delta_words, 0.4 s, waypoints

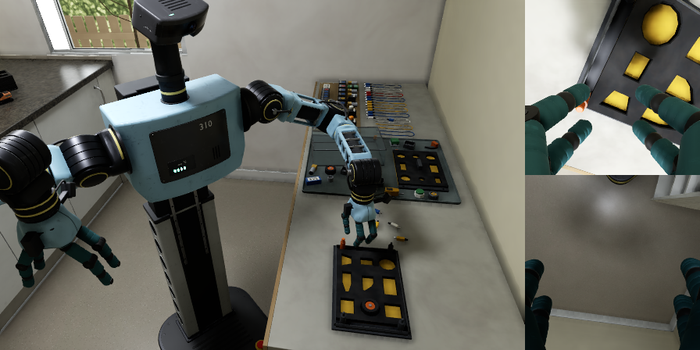R -348 480 423, 0 100 0, 100 0 -1, 112, tips 19 -66 131, 19 66 131, -19 66 131, -19 -66 131. L 235 779 783, 1 100 -1, 27 -2 -96, 37, tips 18 27 131, 19 -27 131, -19 -27 131, -19 27 132. Base. Camera 881, -3 58 82, 100 5 0

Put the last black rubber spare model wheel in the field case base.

R right 0 tipaway 0t500500500i500500500m500500500r500500500 L left 3 away 171 tipaway 1 ccw 22 close 1i500500500m500500500r500500500 B500500500
